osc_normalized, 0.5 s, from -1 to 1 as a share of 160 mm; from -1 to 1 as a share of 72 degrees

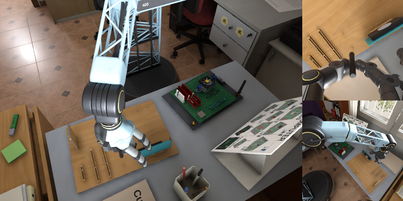R 829 -476 890, 0 0 -100, 65 76 0, 6, tips 0 -16 175, 30 94 176, 0 13 178, -30 95 176. Camera 1146 -508 1552, -55 27 -79, 45 89 -1

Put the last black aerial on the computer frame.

[-0.043, 0.351, 0.069, 0.005, -0.008, 0.276, 1.00, 0.000, 0.000, 0.000, 0.000, 0.000, 0.000, 0.000, 0.000, 0.000, 0.000, 0.000, 0.000]
